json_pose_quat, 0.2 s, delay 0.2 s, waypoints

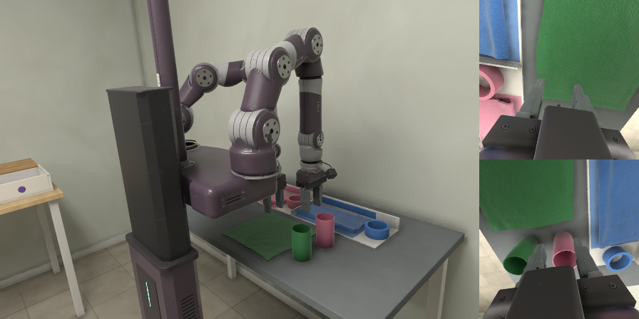R 317 -163 129, 1 0 -100, 100 1 1, 50. L 319 15 67, 1 0 -100, -100 2 -1, 50. Base. Camera -480 -793 593, 60 75 -28, 76 -64 -7
{"right": {"position": [0.317, -0.163, 0.129], "rotation": [0.003, 0.705, 0.709, 0.003], "gripper": 0.050}, "left": {"position": [0.319, 0.015, 0.067], "rotation": [0.002, -0.700, 0.714, -0.003], "gripper": 0.050}, "base": [0.000, 0.000, 0.000]}

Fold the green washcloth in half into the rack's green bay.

{"right": {"position": [0.281, -0.141, 0.102], "rotation": [0.002, 0.703, 0.711, -0.003]}, "left": {"position": [0.286, 0.037, 0.062], "rotation": [0.000, -0.702, 0.712, 0.000]}}
